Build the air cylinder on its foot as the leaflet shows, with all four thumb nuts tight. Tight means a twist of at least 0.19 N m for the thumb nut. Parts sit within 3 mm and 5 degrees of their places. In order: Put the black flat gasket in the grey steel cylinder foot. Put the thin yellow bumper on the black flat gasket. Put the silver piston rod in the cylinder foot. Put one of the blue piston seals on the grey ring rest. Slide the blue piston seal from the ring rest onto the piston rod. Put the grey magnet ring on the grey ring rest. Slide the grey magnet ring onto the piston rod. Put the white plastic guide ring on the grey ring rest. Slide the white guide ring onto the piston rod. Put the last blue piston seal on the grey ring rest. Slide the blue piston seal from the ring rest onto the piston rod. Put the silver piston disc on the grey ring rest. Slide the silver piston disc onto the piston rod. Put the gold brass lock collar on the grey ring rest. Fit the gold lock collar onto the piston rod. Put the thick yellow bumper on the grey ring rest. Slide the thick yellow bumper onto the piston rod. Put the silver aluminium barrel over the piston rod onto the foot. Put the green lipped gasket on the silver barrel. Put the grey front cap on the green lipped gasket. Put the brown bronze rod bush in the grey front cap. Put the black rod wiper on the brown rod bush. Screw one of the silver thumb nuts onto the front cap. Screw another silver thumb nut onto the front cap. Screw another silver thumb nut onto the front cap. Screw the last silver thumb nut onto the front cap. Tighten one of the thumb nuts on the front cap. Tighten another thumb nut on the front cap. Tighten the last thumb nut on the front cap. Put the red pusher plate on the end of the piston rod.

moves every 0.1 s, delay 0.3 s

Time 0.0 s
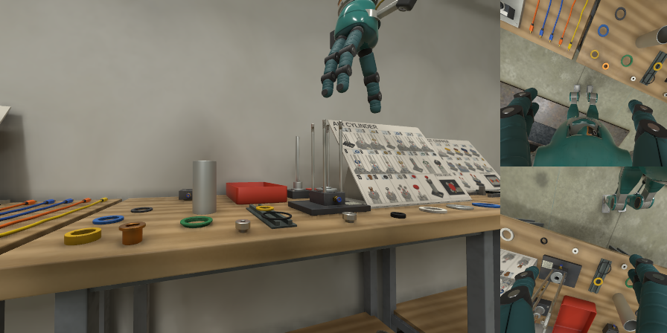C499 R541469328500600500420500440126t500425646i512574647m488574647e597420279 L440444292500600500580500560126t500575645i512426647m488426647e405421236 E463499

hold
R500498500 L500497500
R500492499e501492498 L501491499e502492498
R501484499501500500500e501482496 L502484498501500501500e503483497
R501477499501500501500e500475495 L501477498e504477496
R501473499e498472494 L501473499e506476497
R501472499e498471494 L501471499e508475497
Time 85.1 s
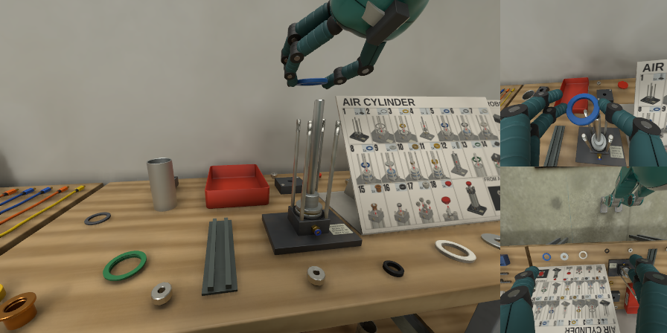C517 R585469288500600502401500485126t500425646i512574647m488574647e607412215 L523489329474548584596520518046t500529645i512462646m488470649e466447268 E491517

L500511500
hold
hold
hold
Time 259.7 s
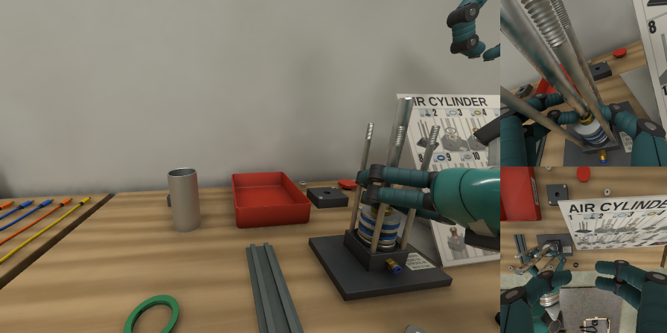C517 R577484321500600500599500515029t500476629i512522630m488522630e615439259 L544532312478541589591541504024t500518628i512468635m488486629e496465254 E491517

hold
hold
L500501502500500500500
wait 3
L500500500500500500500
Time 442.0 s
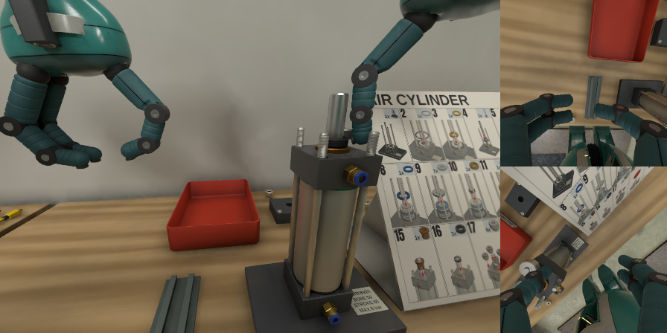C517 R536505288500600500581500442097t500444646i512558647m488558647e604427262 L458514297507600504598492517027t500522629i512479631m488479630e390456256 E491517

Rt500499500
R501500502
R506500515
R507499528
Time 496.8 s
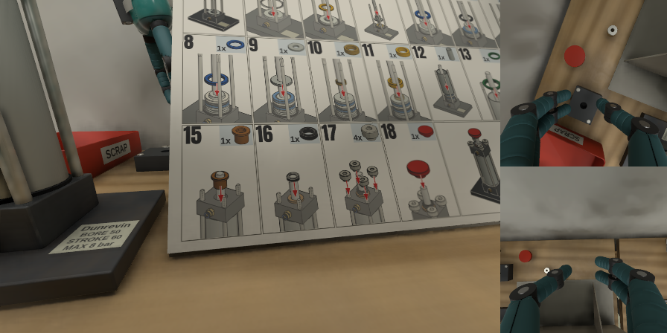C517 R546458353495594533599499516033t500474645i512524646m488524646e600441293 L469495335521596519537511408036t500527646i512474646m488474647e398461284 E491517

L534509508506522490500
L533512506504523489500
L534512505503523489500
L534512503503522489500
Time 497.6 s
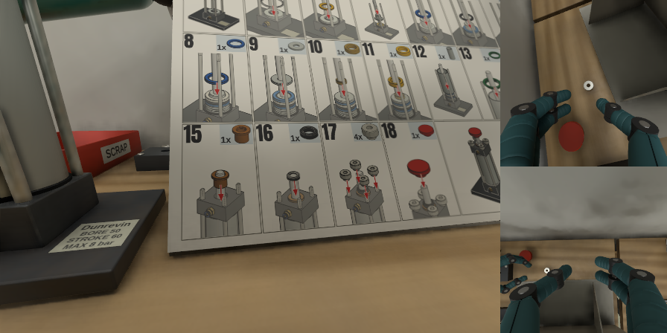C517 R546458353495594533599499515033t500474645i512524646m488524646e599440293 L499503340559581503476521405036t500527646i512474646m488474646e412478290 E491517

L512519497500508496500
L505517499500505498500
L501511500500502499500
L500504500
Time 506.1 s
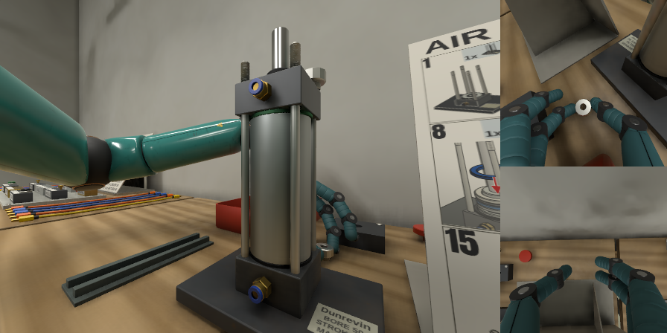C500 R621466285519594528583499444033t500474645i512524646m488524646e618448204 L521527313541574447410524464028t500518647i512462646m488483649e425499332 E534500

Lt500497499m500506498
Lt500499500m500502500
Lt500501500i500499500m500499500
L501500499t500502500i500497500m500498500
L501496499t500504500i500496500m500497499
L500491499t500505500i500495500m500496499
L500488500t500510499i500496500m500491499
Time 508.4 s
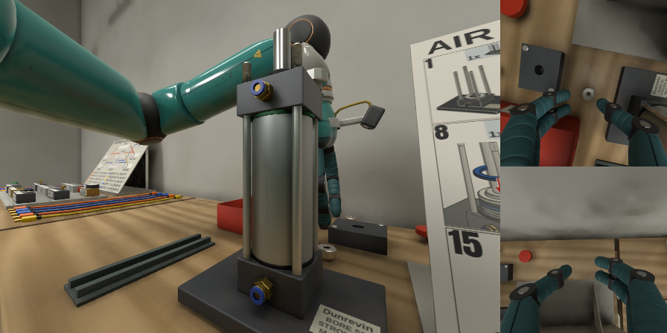C499 R621466285520594528583499444033t500474645i512524646m488524646e618448204 L522517314507600499462502408037t500527645i512473647m488474646e450476338 E534500

hold
hold
hold
hold
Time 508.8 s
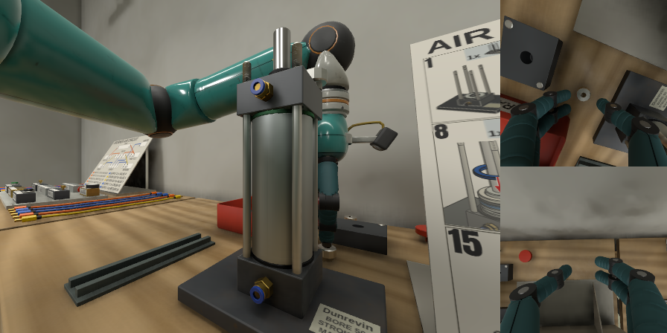C499 R621466285519594528583499444033t500474645i512524646m488524646e618448204 L521521313500600500471500404036t500527645i512474646m488474646e452475338 E534500

L501506499500499500500
L501511498t500496499i500503499m500502499
L501512498t500499500i500501500m500500501
L501510499t500495499i500503500m500503500
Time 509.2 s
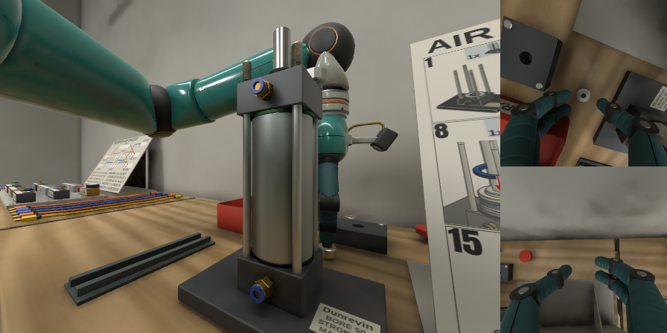C499 R621466285519594528583499444033t500474645i512524646m488524646e618448204 L521522313500600500471500404036t500527645i512474646m488474646e452475338 E534500

L500508499t500501500i500499500m500499500
L500507500t500501500i500500501m500501500
L500504500i500499500
hold
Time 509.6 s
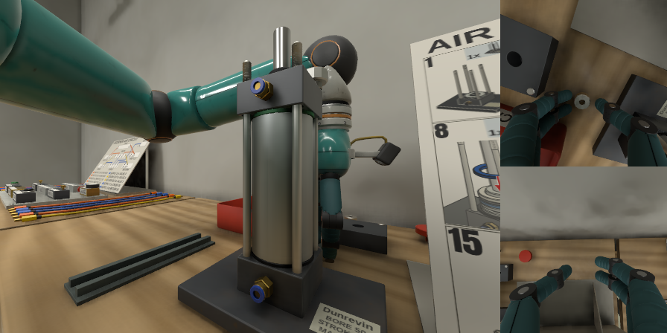C499 R621466285519594528583499444033t500474645i512524646m488524646e618448204 L521526312500600500471500404031t500524645i512476646m488476646e452478338 E534500

hold
L500500500t500496500i500505500m500505500
Li500504500
Li500504500m500505500
Lt500496500i500505500m500505500
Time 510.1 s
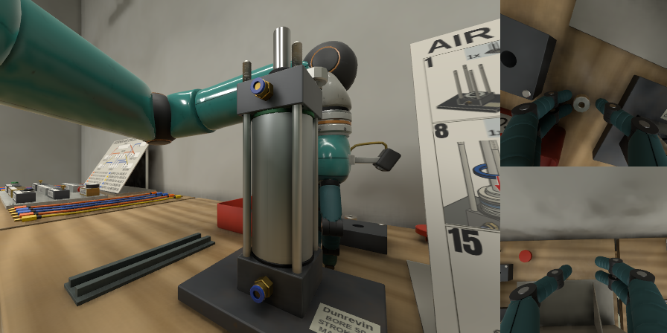C499 R621466285519594528583499444033t500474645i512524646m488524646e618448204 L521527312500600500471500404031t500525645i512476646m488477647e452478338 E534500

Lm500505500
Lt500496500i500504500m500505500
L501500501t500496501i500505500m500505500
Lt500501500m500500499
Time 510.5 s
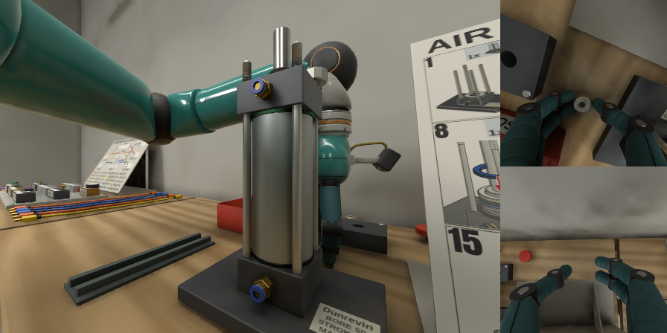C499 R621466285519594528583499444033t500474645i512524646m488524646e618448204 L521527312500600500471500404021t500520645i512482646m488483647e452478338 E534500

L500500500i500505500
Lt500496498i500501499m500504498
Lt500491498i500503499m500507499
Lt500493499i500500499m500504500
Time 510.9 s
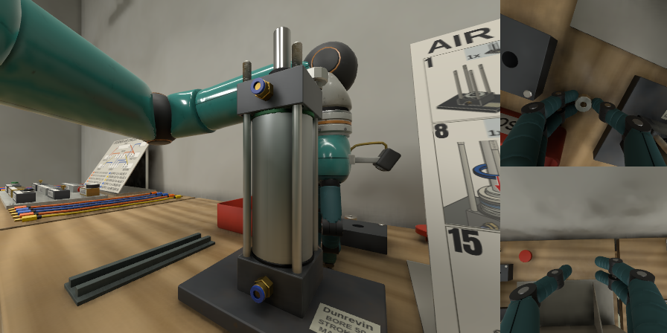C499 R621466285519594528583499444033t500474645i512524646m488524646e618448204 L522527312500600500471500404019t500521646i512485647m488484646e452478338 E534500

L500501500i500502499m500505499
Lt500494498i500503498m500506498
L501501500i500504499
Lt500493498i500504499
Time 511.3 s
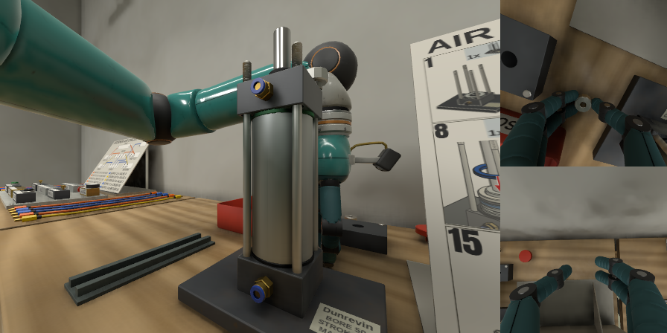C499 R621466285519594528583499444033t500474645i512524646m488524646e618448204 L522527312500600500471500404017t500518646i512485647m488485647e452478338 E534500

Lm500507498
L500500500
Lt500492497i500505498m500508497
Lt500491497
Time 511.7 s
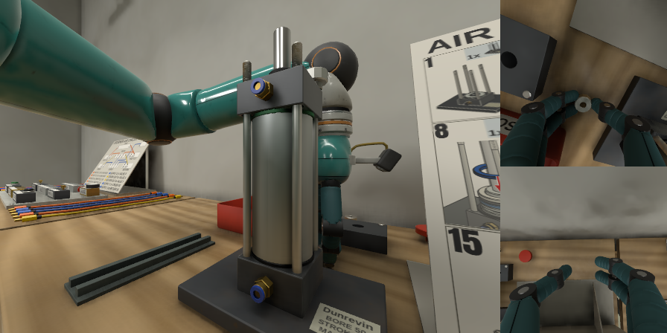C499 R621466285519594528583499444033t500474645i512524646m488524646e618448204 L522527312500600500471500404016t500518646i512485646m488485647e452478338 E534500

L501496500
L501492500
L501488500
L500486500500498500500
L500483499500496500500
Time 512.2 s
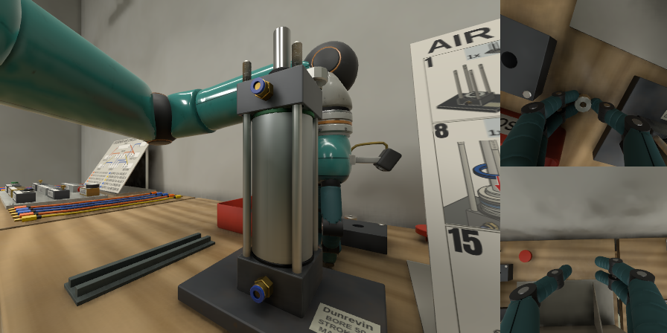C499 R621466285519594528583499444033t500474645i512524646m488524646e618448204 L522526312500600500471500404015t500518646i512485646m488485647e453478338 E534500

L500481499500494500500
L500479499500492500500
L499477499500491500500e500480499
L498475498500490500500e499473498
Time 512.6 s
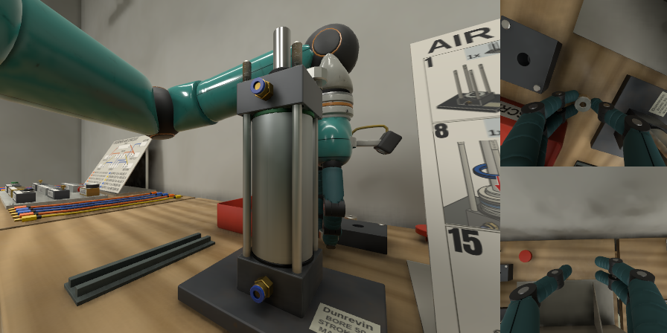C499 R621466285519594528583499444033t500474645i512524646m488524646e618448204 L522520312500600500475500403015t500518645i512485646m488485646e453474338 E534500

L498473498500488500500e499476498
L498470498500487501500e498476498
L497467498500485501500e497470496
Re500499499 L496463497500483500500e496470495
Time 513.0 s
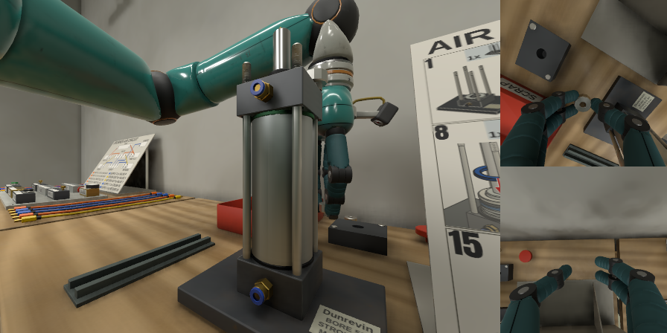C499 R621466285519594528583499444033t500474645i512524646m488524646e618448204 L521510311501600500489500401015t500518645i512485646m488485646e453465337 E534500

L495462496500482500500e497473494
L493463494500481500500e494470492
L491461492500479500500e492467490
L487460491500477500500e490471490
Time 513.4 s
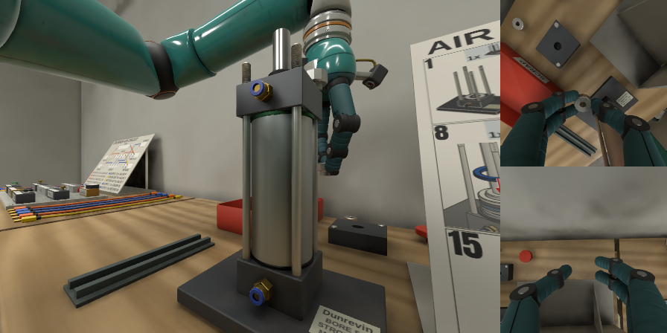C499 R621466285519594528583499444033t500474645i512524646m488524646e618448204 L520495310500600500513500401015t500518645i512485646m488485646e452453335 E534500

L484459490500477500500e486468487
L481459486499476500500e483469486
L478459482500476500500e484473486
L474465478500477501500e483478487
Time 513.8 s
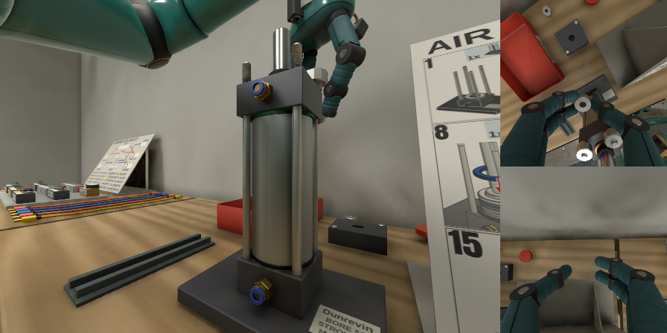C499 R621466285519594528583499444033t500474645i512524646m488524646e618448204 L515478307500600501544500410015t500518645i512485646m488485646e447439330 E534500

L471474476500479501500
L470487476500482500500
L471499478499485500500
L481513485499490500500
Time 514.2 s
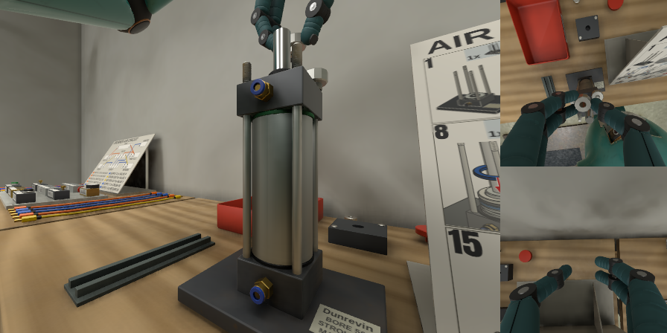C499 R621466285519594528583499444033t500474645i512524646m488524646e618448204 L505461298500600500573500431015t500518645i512485646m488485646e439428324 E534500

L493524493500495501500t500492497i500505499m500509497
L500526498
L501521500
L500512500
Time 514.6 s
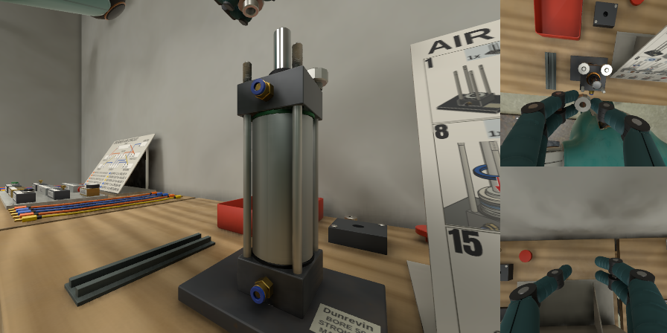C499 R621466285519594528583499444033t500474645i512524646m488524646e618448204 L495463290501600501584500446015t500518645i512485646m488485646e432429324 E534500

hold
hold
hold
L501500500
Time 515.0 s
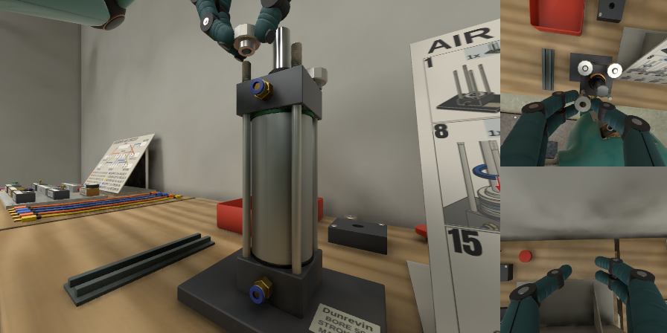C499 R621466285519594528583499444033t500474645i512524646m488524646e618448204 L495470290500600501585501447015t500518645i512485647m488486646e432431325 E534500

L501502500500500499500
L501503501e497499499
hold
L500502500
L500504499
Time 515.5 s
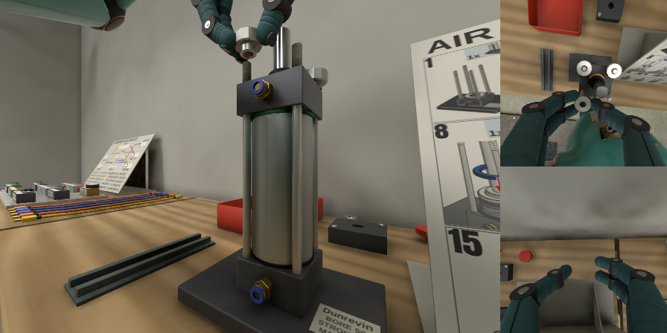C499 R621466285519594528583499444033t500474645i512524646m488524646e618448204 L495471290500600500585500447015t500518645i512485647m488486646e431431325 E534500

L501505500
L501505501
L500506501
L500499500
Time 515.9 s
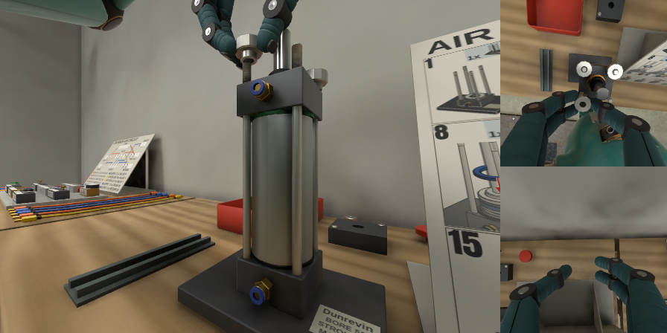C499 R621466285519594528583499444033t500474645i512524646m488524646e618448204 L496473290501600501585500447015t500518645i512485647m488486646e431431325 E534500

hold
hold
hold
L499500500
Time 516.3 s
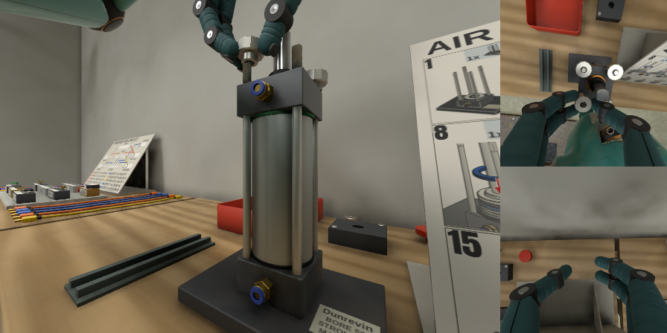C499 R621466285519594528583499444033t500474645i512524646m488524646e618448204 L496473290501600501585500447015t500518645i512485647m488487646e432431325 E534500

hold
L500499501
L500496500
L500495500
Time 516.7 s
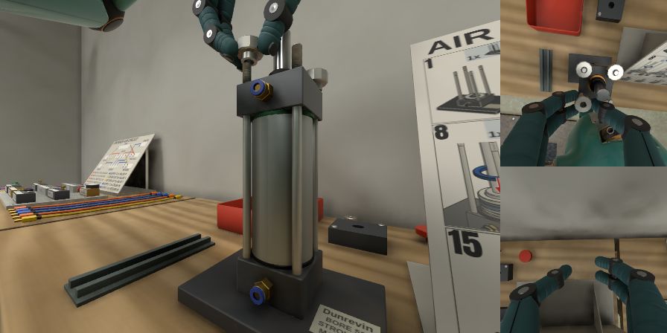C499 R621466285519594528583499444033t500474645i512524646m488524646e618448204 L495473290500600501585500447015t500518645i512485647m488487646e431431325 E534500

L500495500
L500496500
hold
L500499500
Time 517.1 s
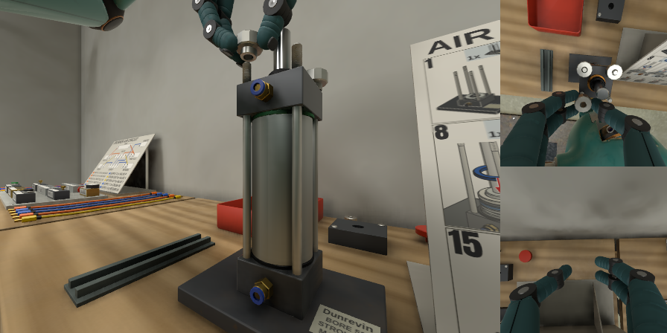C499 R621466285519594528583499444033t500474645i512524646m488524646e618448204 L495471290500600500585500447015t500518645i512485647m488487646e431431325 E534500

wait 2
L499501500
L498502500
L498504500
L499504500499500501500
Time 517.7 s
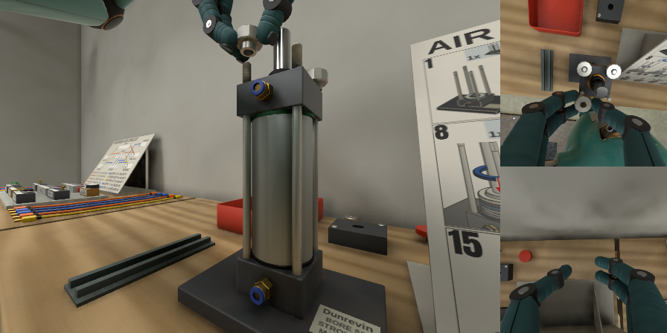C499 R621466285519594528583499444033t500474645i512524646m488524646e618448204 L495471290500600500585500447015t500518645i512485647m488487646e431431324 E534500

L500504499
L501505499500500500500
L500506499
L500505500
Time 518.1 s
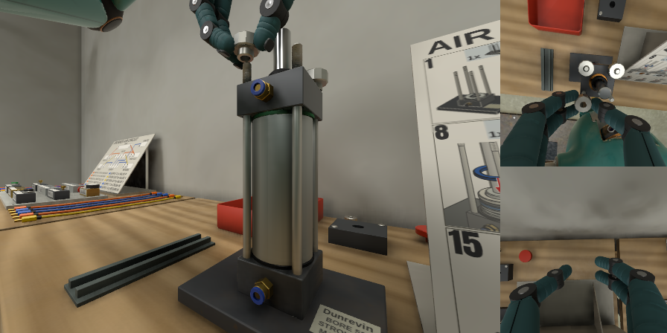C499 R621466285519594528583499444033t500474645i512524646m488524646e618448204 L495472290500600500585500447015t500518645i512485647m488487646e431432325 E534500

L500505500
L500505500
L500505500
L499505500
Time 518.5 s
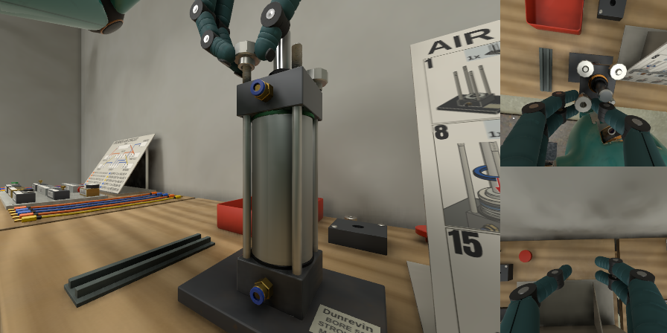C499 R621466285519594528583499444033t500474645i512524646m488524646e618448204 L495475290500600500585500447015t500518645i512485647m488487646e431432325 E534500

L499504500
L500502500
hold
Li500506497m500507497
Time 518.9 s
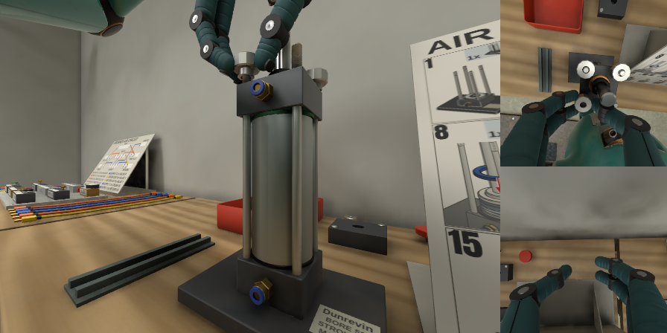C499 R621466285519594528583499444033t500474645i512524646m488524646e618448204 L495477290500600500585500447015t500518645i512485647m488487646e431433326 E534500

hold
L500500500500508500500
L499500500500522500500
L499500500500533500500e502504502
L499500500500536500500
L500499500500537500500
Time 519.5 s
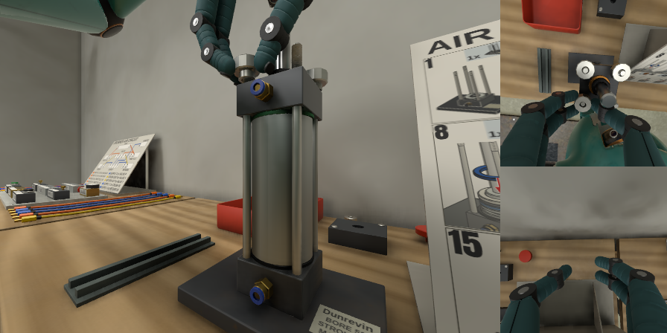C499 R621466285519594528583499444033t500474645i512524646m488524646e618448204 L495477290500600500580500439015t500518645i512485646m488487646e431434326 E534500

L500500500500537500500
L500500500500536500500e503504503
L499500500500536500500
L499500500500528500500
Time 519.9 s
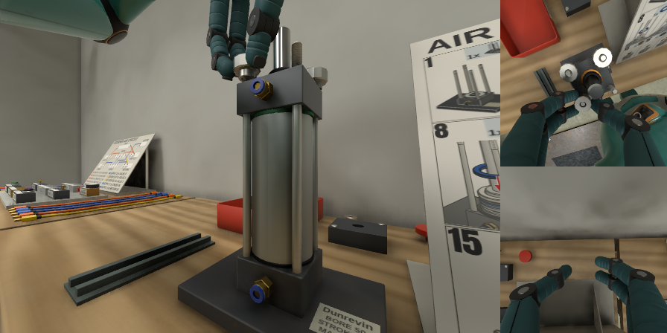C499 R621466285519594528583499444033t500474645i512524646m488524646e618448204 L495476290500600500537500407015t500518645i512485646m488487646e433437328 E534500

L500500500500514500500
hold
hold
L500500500500498500500t500495498i500505498m500505498
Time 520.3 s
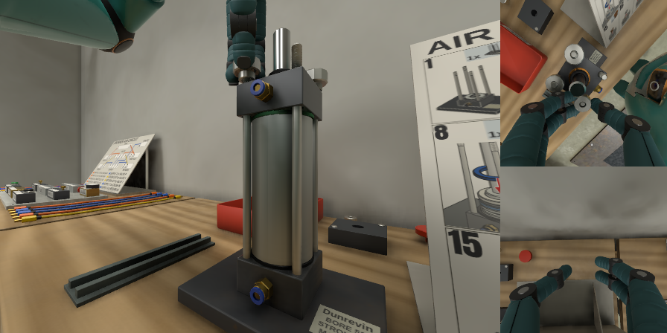C499 R621466285519594528583499444033t500474645i512524646m488524646e618448204 L494477290500600499493499400015t500517645i512484646m488487646e434439329 E534500

L500500500500496500500t500498499i500502499m500502499
L500499502500492500500t500501500i500499500m500499500
L501499505500489500500t500502500i500498500m500498500
L502500510501487500500t500503500i500496500m500497500
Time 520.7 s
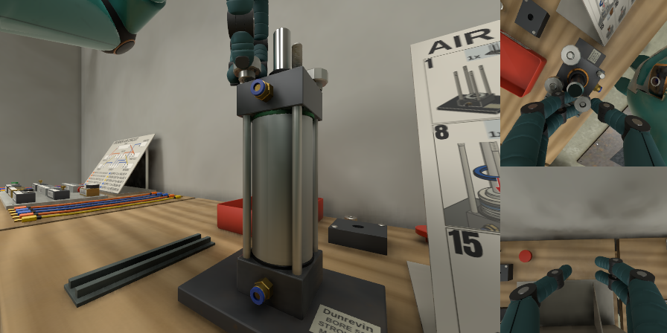C499 R621466285519594528583499444033t500474645i512524646m488524646e618448204 L494477290500600499493499400015t500518645i512484646m488487646e434439329 E534500

L502500514501487500500t500503499i500495500m500495500
L501499518501489500500t500508499i500488500m500486500
L500500522500492500500t500515498i500478500m500479500
L499501521500495500500t500522498i500470501m500473501
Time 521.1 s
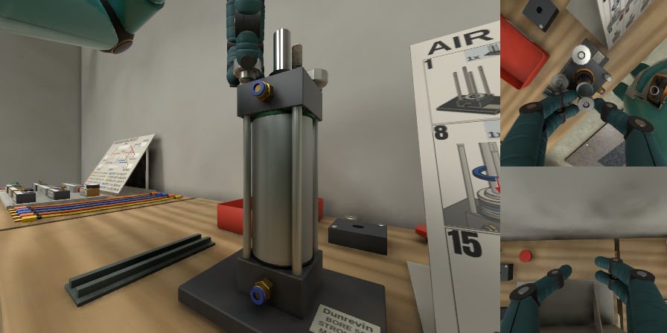C499 R621466285519594528583499444033t500474645i512524646m488524646e618448204 L495476293500600500509500400026t500526646i512482646m488484646e432439329 E534500

L497500517t500525497i500470500m500472501
L493500509t500521497i500478500m500477500
L490500502t500516497
L488501500t500503500i500496500
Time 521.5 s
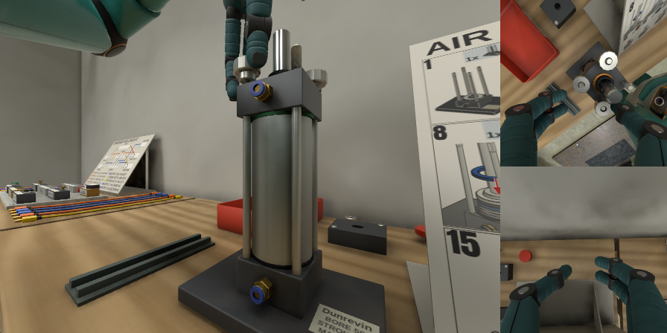C499 R621466285519594528583499444033t500474645i512524646m488524646e618448204 L495476300500600499520499402077t500554645i512458647m488460647e429441329 E534500

L488501502t500492503
L491500506t500489503
L494499509e490499496
L498499512t500495501
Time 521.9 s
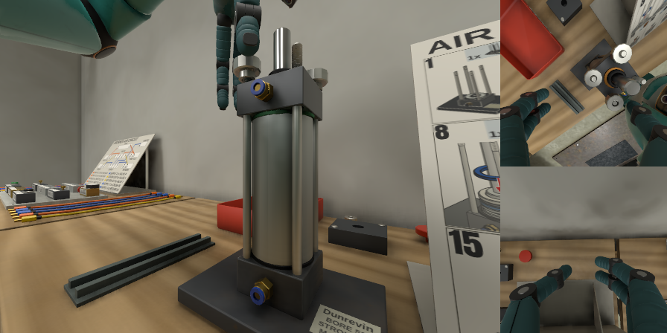C499 R621466285519594528583499444033t500474645i512524646m488524646e618448204 L490476301500600500520500402110t500569643i512442647m488443647e424442328 E534500

L501500515t500494501
L506500515
L510500512t500492502
L515500507t500494501
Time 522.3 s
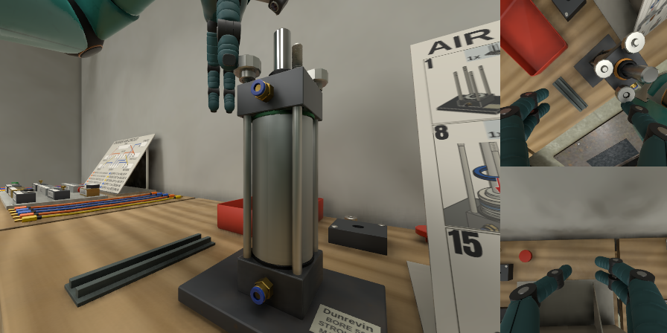C499 R621466285519594528583499444033t500474645i512524646m488524646e618448204 L488476305500600500519500402105t500564645i512442647m488442647e421442327 E534500

L517501503
L509500505t500501500
L497500507t500503500
L482500499t500503500
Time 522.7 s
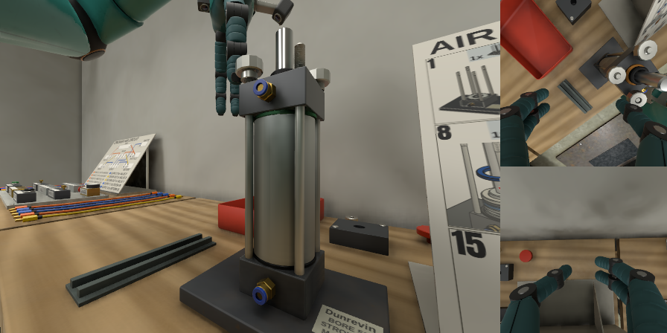C500 R621466285520594528583499444033t500474645i512524646m488524646e618448204 L491476309500600499518499402095t500554646i512442647m488442647e424442328 E534500

L475500485t500503499
L486500472
L504501468
L522500479t500501500e528491506
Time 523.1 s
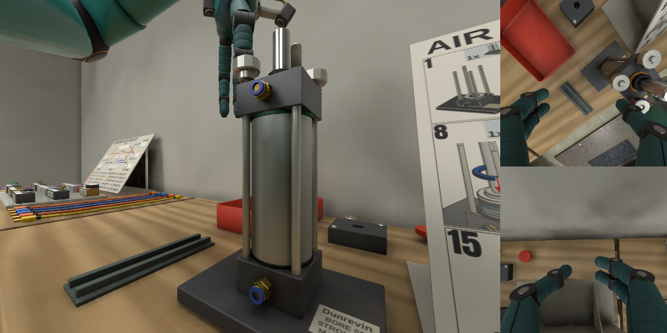C500 R621466285519594528583499444033t500474645i512524646m488524646e618448204 L488476309500600500520500402098t500557646i512442647m488442647e419443327 E534500

L530499495e532492506
L519499506
L503500510
L492501505
